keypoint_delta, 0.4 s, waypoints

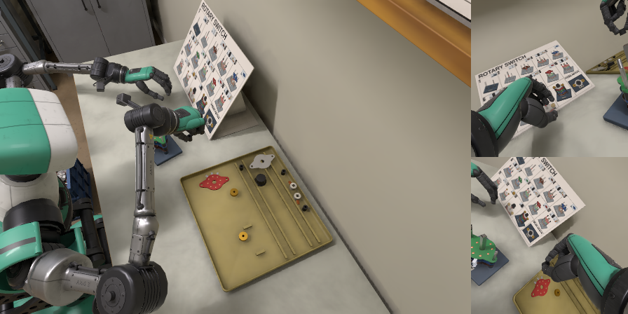R -115 637 521, 6 100 8, 60 -10 79, 1, tips 16 35 124, 16 58 126, 7 44 65, -10 42 58, -22 41 52. L -235 728 778, 64 75 -16, -77 63 -14, 20, tips 15 -30 124, 21 -64 125, 4 -65 125, -12 -65 122, -27 -67 109. Base. Camera 806, 2 82 58, 100 -2 0

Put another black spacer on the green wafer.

R396497587499499503489500499t501509497i502491497m500500500r500499500l500500500 L500500500497504499504498501t500500500i500500500m500500500r500500500
